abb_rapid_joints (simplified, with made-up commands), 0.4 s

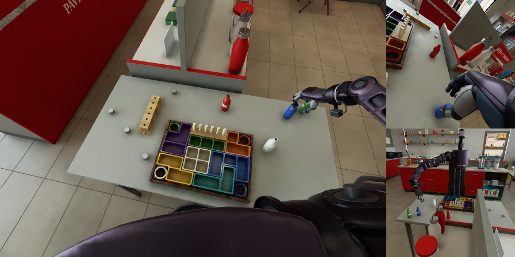R joints 24 71 -38 64 114 -48 -63, 446 -478 139, 0 0 -100, 86 51 0, 26, tips 13 20 104, 20 59 105, 5 58 105, -9 33 56, -18 33 50. Torso joints 847. Base. Camera 113 -16 700, 48 -7 -88, -15 -99 0
MoveAbsJ [23.8,71.0,-38.3,64.4,113.7,-47.8,-62.5], v10, fine, tool0;
g_MoveTo 25.9;
Set_thumb [12.7,20.1,104.3];
Set_index [20.4,58.8,105.2];
Set_middle [5.5,58.4,104.9];
Set_ring [-8.5,33.4,55.6];
Set_little [-17.7,33.1,49.8];
Set_torso [846.6];
Set_base [0.0,0.0,0.0];

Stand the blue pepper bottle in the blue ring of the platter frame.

MoveAbsJ [23.6,71.3,-38.4,65.2,113.5,-47.4,-62.0], v150, fine, tool0;
g_MoveTo 26.2;
Set_thumb [12.8,20.1,104.4];
Set_index [20.4,58.9,105.3];
Set_middle [5.5,59.2,105.6];
Set_ring [-8.6,33.4,55.6];
Set_little [-17.6,32.8,49.3];
Set_base [-16.3,-78.7,6.9];
